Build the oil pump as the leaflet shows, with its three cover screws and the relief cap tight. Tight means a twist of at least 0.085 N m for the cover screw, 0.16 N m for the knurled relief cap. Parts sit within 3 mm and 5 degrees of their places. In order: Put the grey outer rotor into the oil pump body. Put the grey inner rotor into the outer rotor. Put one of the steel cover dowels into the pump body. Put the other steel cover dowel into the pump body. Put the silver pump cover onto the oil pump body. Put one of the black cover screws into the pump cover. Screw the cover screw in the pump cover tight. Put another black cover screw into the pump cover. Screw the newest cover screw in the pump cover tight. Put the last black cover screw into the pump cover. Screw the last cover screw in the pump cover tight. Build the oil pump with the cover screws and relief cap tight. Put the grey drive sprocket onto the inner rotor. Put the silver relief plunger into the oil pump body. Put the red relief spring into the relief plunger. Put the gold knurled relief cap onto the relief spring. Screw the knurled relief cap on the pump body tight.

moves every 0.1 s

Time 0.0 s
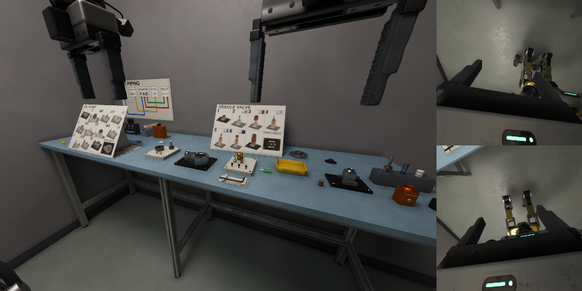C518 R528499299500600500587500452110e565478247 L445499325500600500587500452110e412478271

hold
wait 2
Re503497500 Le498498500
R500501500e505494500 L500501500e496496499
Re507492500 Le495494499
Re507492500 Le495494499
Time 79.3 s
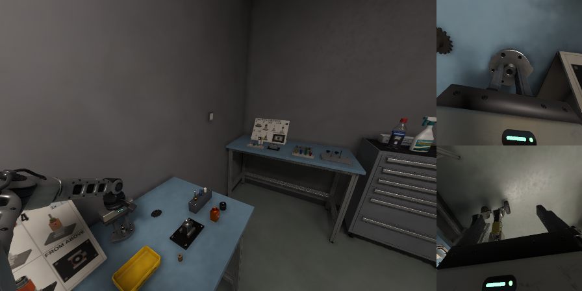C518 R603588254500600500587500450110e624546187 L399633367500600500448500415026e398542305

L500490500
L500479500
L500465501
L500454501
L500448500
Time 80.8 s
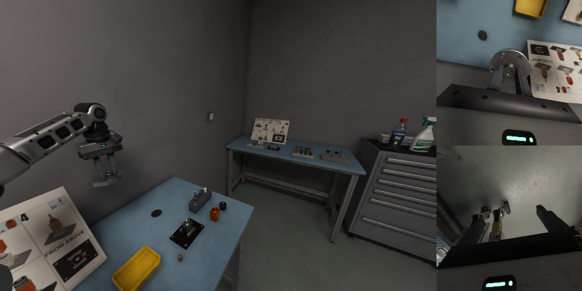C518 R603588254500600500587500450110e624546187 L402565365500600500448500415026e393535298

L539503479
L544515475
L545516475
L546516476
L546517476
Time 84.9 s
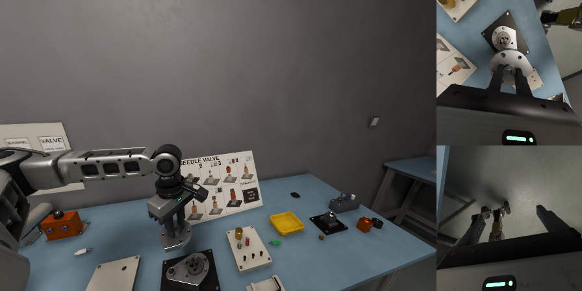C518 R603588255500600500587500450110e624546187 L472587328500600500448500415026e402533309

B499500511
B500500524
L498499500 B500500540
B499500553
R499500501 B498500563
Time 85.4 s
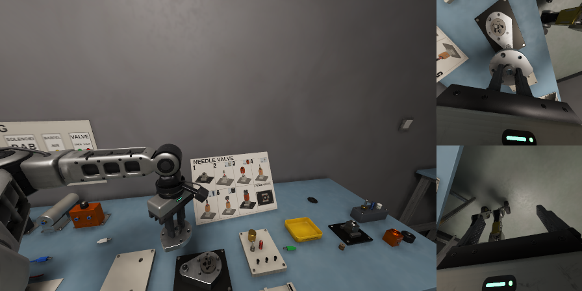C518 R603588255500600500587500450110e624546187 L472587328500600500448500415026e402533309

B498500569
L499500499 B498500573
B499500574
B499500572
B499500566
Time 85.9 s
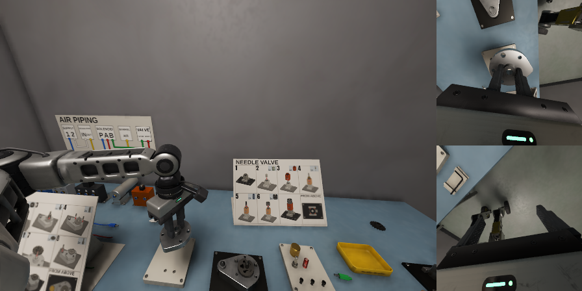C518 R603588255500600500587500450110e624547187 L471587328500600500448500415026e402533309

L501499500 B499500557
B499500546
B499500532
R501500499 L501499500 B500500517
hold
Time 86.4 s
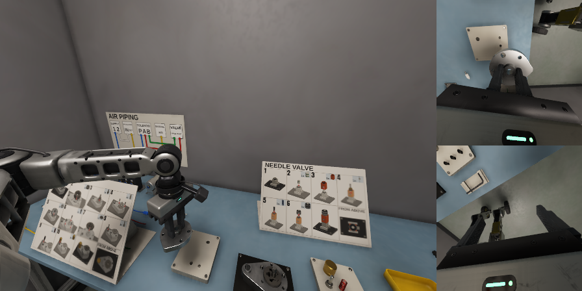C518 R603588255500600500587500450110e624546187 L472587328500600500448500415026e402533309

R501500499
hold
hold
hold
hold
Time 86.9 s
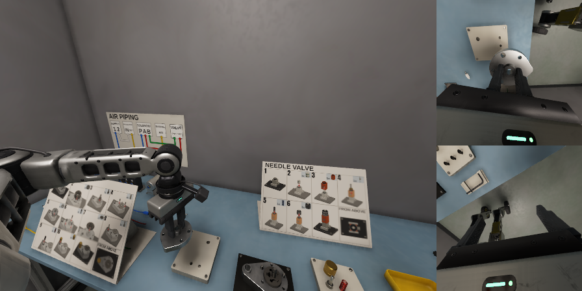C518 R603588254500600500587500450110e624546187 L472587328500600500448500415026e402533309

L510502499
L521504498
L535507497500499500500
L544510497
L551511496500499500500
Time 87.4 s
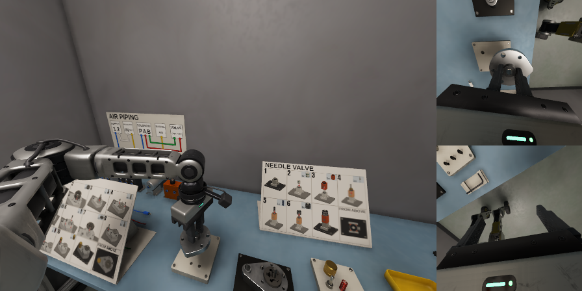C518 R603588254500600500587500450110e624546187 L488591327500600500449500414026e414531319

L553511495e552494526
L553511495500499500500
L553511496
L553512496500499499500
L553511495501498499500
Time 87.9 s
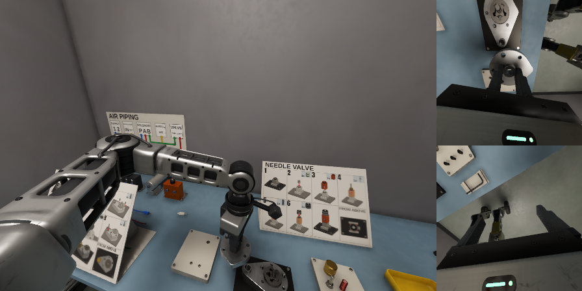C518 R603587254500600500587500450110e624546187 L513597325499600499450499413026e443530330

L553511495
L553511495e555504499
L549514496500499500500
L542516497
L525518498
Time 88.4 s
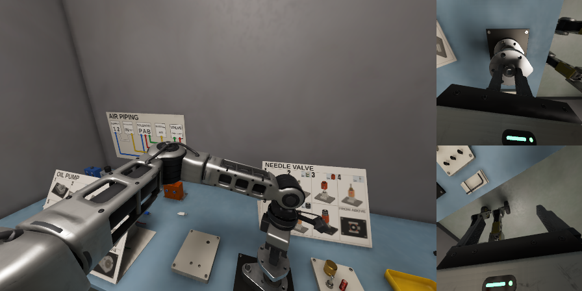C518 R603588254500600500587500450110e624546187 L541605322499600500452499412026e470535330

L509518500
L500512501
hold
hold
hold
L499501501500499499500
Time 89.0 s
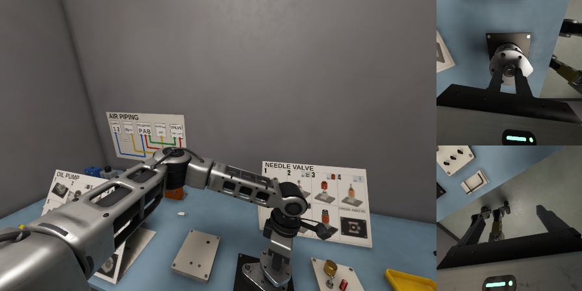C518 R603587254500600500587500450110e624546187 L542609322499600500452500412026e473538329

L499503502
L499503502
hold
hold
hold
L500501500
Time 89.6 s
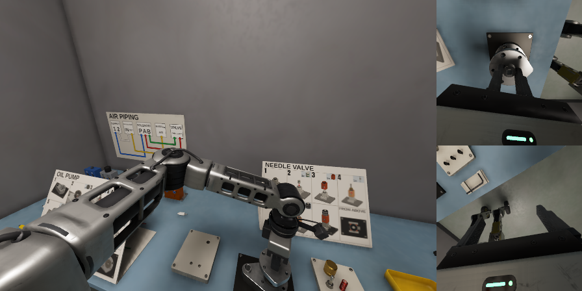C518 R603587254500600500587500450110e624546187 L542611323500600500453500412026e472539329

L500502499
L500503499
L501504500
L500506500
L500507500
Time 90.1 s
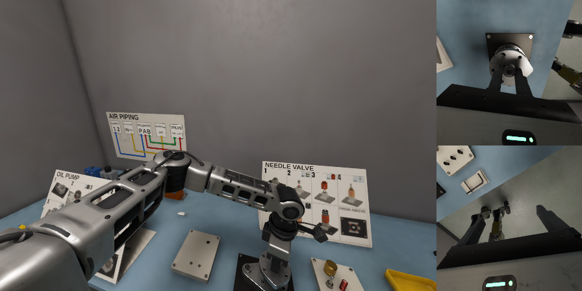C518 R603587254500600500587500450110e624546187 L542613323500600500453500412026e472540329

L500505500
hold
hold
hold
L500505500
L500510499
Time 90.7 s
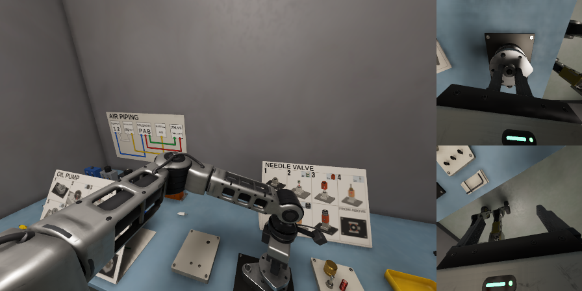C518 R603587254500600500587500450110e624546187 L542616323500600500453500412026e473541329

L500512499
L500510500
L500508500
L500506500
L500505500
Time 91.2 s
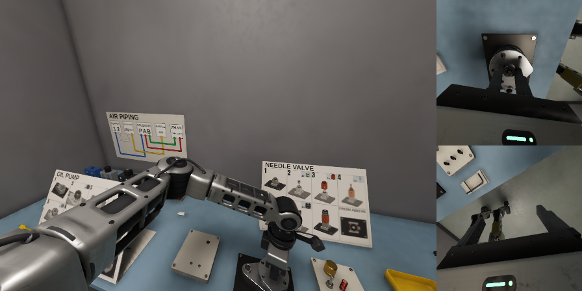C518 R603587254500600500587500450110e624546187 L542621323500600500453500412026e473544329

L500506500
L500505500
L500503500
L500501500e501496500
Le501496500
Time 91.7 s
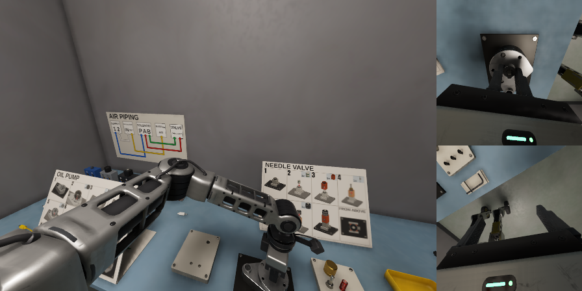C518 R603588254500600500587500450110e624546187 L542623323500600500453500412026e474545329

hold
hold
L500501500500500500515
L500501500500500500510
hold
hold
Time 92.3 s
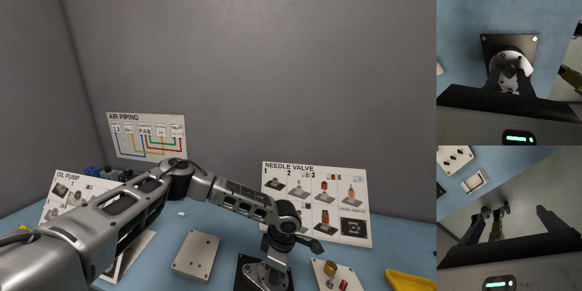C518 R603588254500600500587500450110e624546187 L542623323500600500453500412036e474545328

R499500501500499500500 L500498500
R497504508500496500500 L500490500
R493508518500491500460 L499479501500499500500
R488513529500485500460 L494466502500497500500
R485517538500480500460 L487457502500493500500
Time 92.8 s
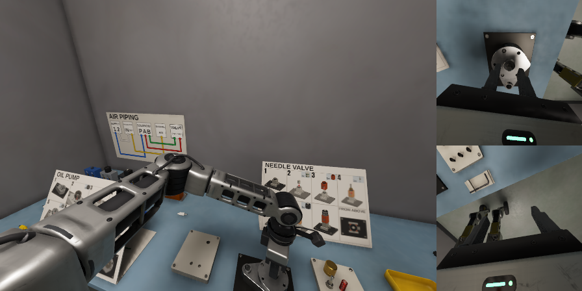C518 R600591262499600500592501462075e625551195 L541615323500600500455500411036e472541329

R483520543500477500460 L475459504500486500500
R483521545500476499460 L463466506500480500500e462478505
R483521546501476499485 L454476507499476500500e454483503
R483521546501476500500 L449484507499473500500e448490500
R483520547501476500500 L446490507499472501500e447493496
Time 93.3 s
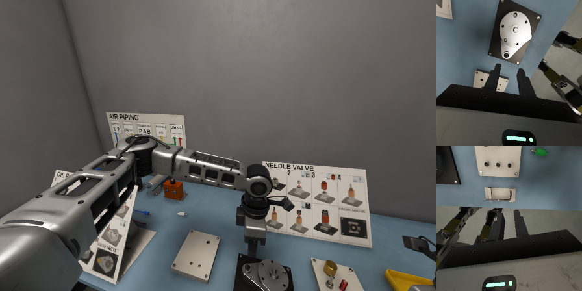C518 R591602285500600500600501505021e620561221 L521598326501600500490500400036e450531331

R483521547501476500500 L446491508500471501500
R484522545500477500500 L446491508500471501500
R485523541501479499500 L446491508500471500500
R488528531501484499500 L447492507499472500500
R492532521501489500500 L447491507499472501500
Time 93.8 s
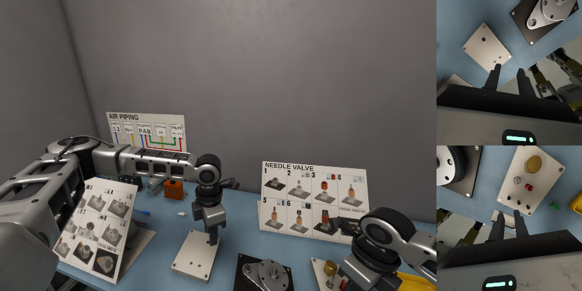C518 R582614307500600499591500542021e610566241 L493593329501600500542500409036e421531323

R497529511501494500500 L447491508500472501500
R500523504 L447491508500472501500
R500512501 L449491508500473500500
R500504500500500500500 L454491507500474500500
L464493506500480501500
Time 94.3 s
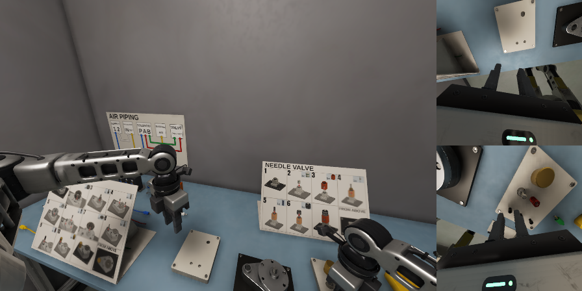C518 R581624310500600500588500547021e607569243 L465588333501600500581499441036e398535305

L476495504499487501500
L488498502499494501500
L496500501500498500500
hold
hold
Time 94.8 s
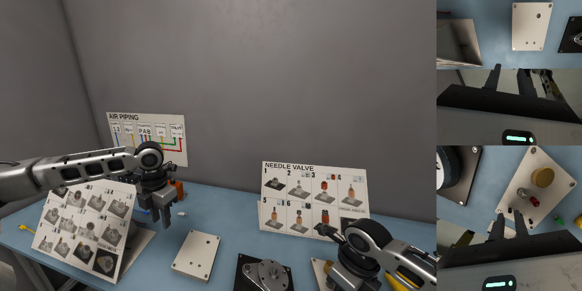C518 R581624310500600500588500547021e607569243 L459587334501600500588499452036e394536301

hold
hold
R501507500500499500500
R502514500
R502516499500499500500
R501514499
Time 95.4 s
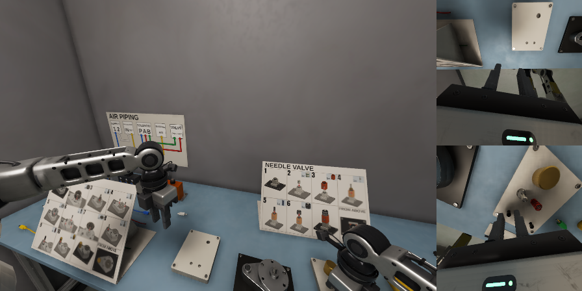C518 R582629310500600500587500549021e606571242 L459587334501600500588499452036e394536301

R500509499
R500504500
R500501501
hold
hold
R500500500500500500479
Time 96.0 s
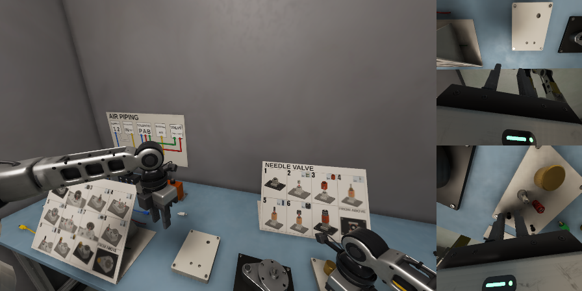C518 R582631310500600500587500549021e606572242 L459587334501600500587499452036e394536301

hold
hold
hold
hold
hold
R500490500
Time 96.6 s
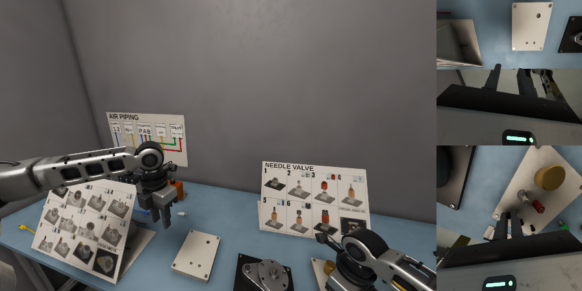C518 R582631310500600500587500549009e606572242 L459587334501600500587499452036e394536301

R500480500e505489502
R499472501500497500500
R496469502500491501500 L500500500
R490467506500479500500
R484468509500468500500
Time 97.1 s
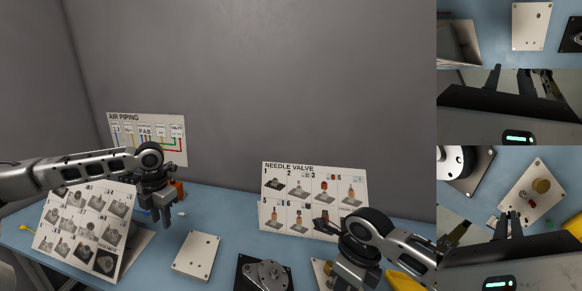C518 R579615312500600501575500566009e608565244 L459587334500600500588500452036e394536301

R480476511499459500500
R479485512499455500500
R477492513500453500500
R476495513501452500500
R477497513501452500500
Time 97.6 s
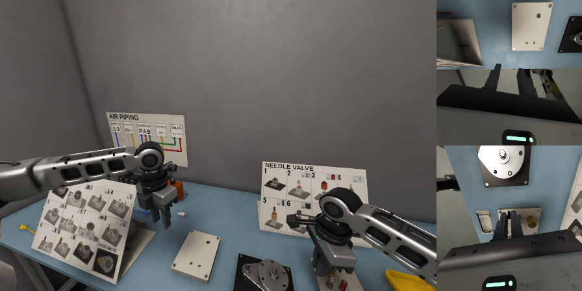C518 R567609318500600500500500600009e602560254 L459587334500600500588500452036e395536301

R478499514500452500500
R478500514500452500500
R477500514500452500500e484491516
R477500513500452500500e483490516
R477500514500452500500
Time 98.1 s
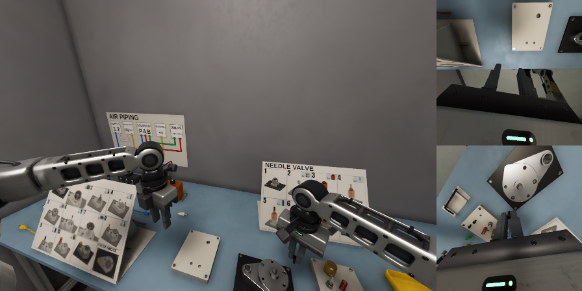C518 R555609325500600499422501563009e593556263 L459587334501600500588500452036e395536301

R477500513501452501500
R477502513501453501500
R479509512500457500500
R483517510500463500500
R490522506501477500500
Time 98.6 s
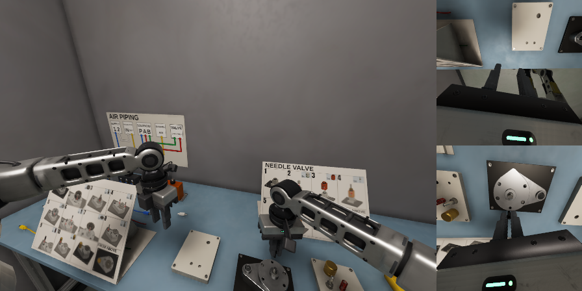C518 R544614331500600499400500492009e582555269 L459588334501600500588499452036e395536301

R497520502
R500512500
R500504500500500500500
hold
hold
R500501500
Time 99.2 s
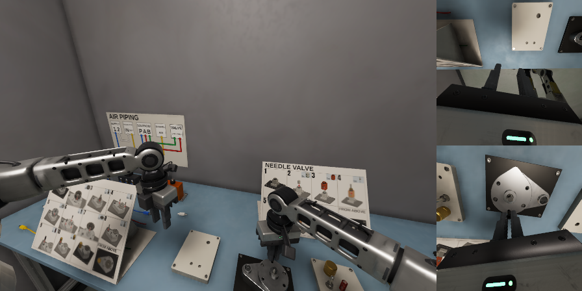C518 R544618331500600500401500489009e580558269 L459588334501600500587499452036e395536301

R500503500
R500505500
R500505501
R500507501
R500508500
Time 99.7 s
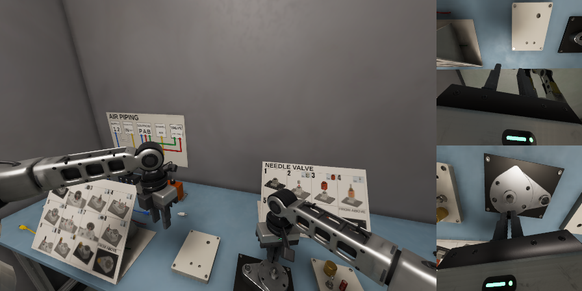C518 R544621332500600500401500489009e580559269 L459588334501600500588499452036e395536301

R501508500
R501506500
R500504500
hold
hold
hold
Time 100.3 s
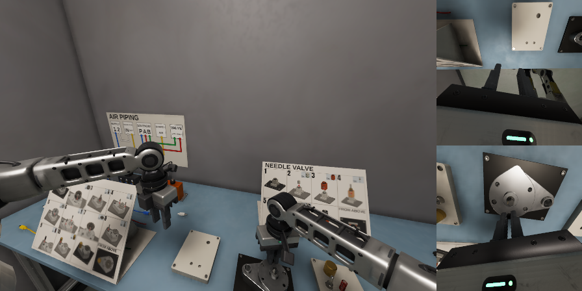C518 R544623332500600500401500489009e579560269 L459588334501600500588499452036e395536301

R500501500500503500500
R500501500500521500500
R500501501500541500500e499501500
R500501501500552500500
R500501501500554500500
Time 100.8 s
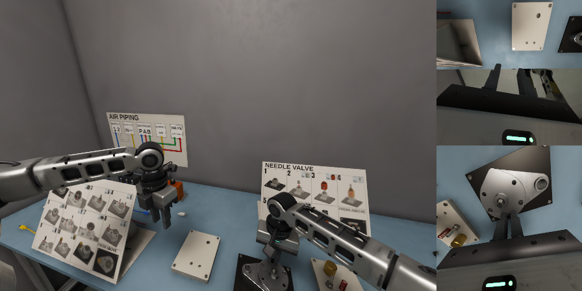C518 R544623332500600500411500546009e579560269 L459587334501600500588499452036e395536301

R500501501500554500500
R500502501500553500500
R500501501500553500500
R500501501500554500500e499503499
R499501501500554500500
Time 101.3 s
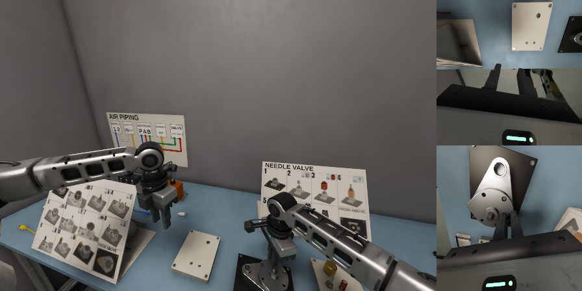C518 R544623331500600500489500599009e578563268 L459587334501600500588500452036e394536301

R499501501500554500500
R499501501500554500500
R499501501501553500500
R499501501501553500500
R499501501500554501500e498504499
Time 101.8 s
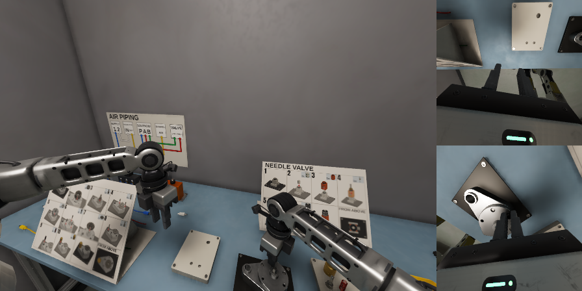C518 R544623331500600500569500572009e577567267 L459587334501600500588500452036e394536301

R499501501500554501500
R499501501500554500500
R499501502500553500500
R499501502501553500500
R500501502501554500500
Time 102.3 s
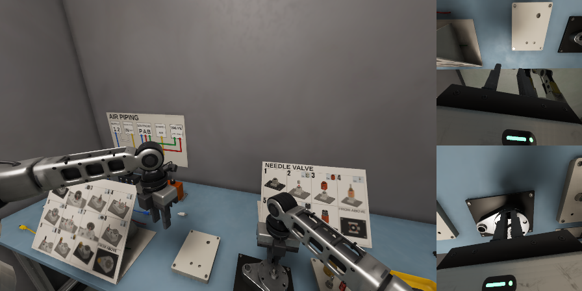C518 R544623331500600500599500483009e575570267 L459587334501600500588500452036e394536301

R500501502501554500500
R500501501500554500500e496505499
R500501501500554500500
R500501501501553500500
R500501501501553500500
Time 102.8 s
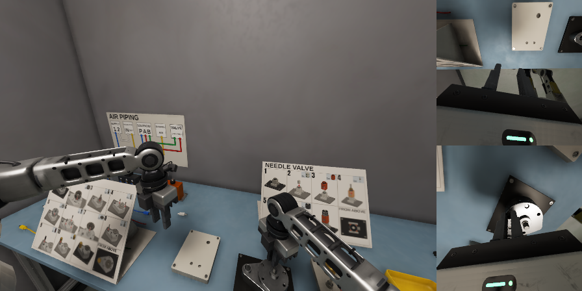C518 R544623331500600500532500405009e572573265 L459587334501600500588499452036e395536301

R500501501500554500500
R500501501500554500500
R500501501500553500500e494506498
R500501501500550500500
R500501501500532500500
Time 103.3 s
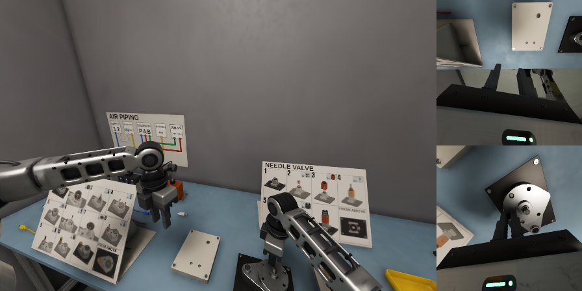C518 R544623331500600500443500418009e568577264 L459587334501600500588499452036e394536301

R500501501500512500500
hold
hold
R500501500500500500515
R500501500500500500506
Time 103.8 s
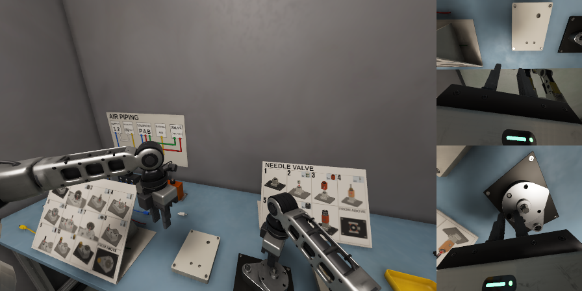C518 R544623331500600500440500420024e568577264 L459587334501600500588499452036e395536301

hold
R500500500
hold
hold
R500500500500488500500
R500500500500466500500
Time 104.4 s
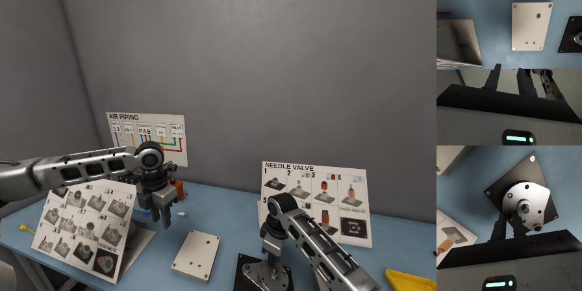C518 R544623331500600500441500419015e568577264 L459587334501600500588499452036e394536301

R500500500500450500500
R501500500500444500500
R501500500500444500500e511490502
R500499500500444500500
R500499500500444501500
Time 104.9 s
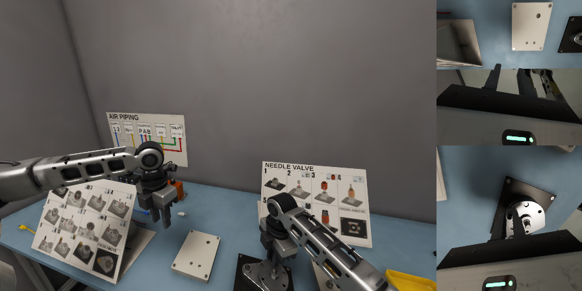C518 R544623331501600500539500408015e572573265 L459587334501600500587499452036e394536301

R500500500500444501500
R500501500500444500500
R499500501500443500500
R500500500500443500500
R500500500500444500500e506491502
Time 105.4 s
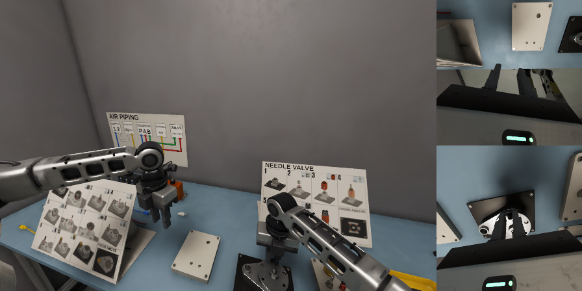C518 R544623331500600500597500477015e575570266 L459587334501600500588499452036e395536301

R500500500500444500500
R500500500500444500500
R500500500500444500500
R500500500500444500500
R500500500500444500500
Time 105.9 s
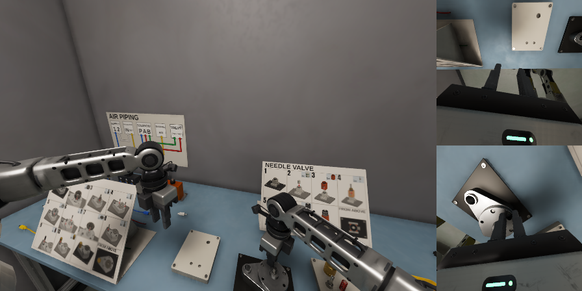C518 R544623331500600500562500579015e577566267 L459587334501600500588499452036e394536301

R500500500500444500500
R500499500500443500500e503491503
R501500500500443500500
R501500500500444500500
R500500500500444500500
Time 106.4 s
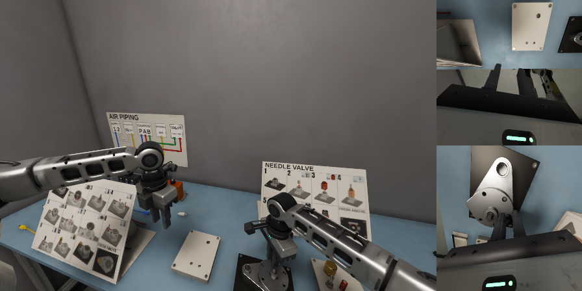C518 R544623331500600500473500596015e578563268 L459587334501600500588499452036e395536301

R500499500500444500500
R500499500500444500500
R500500500500444500500
R500500500500444500500e502493502
R500500500500456500500
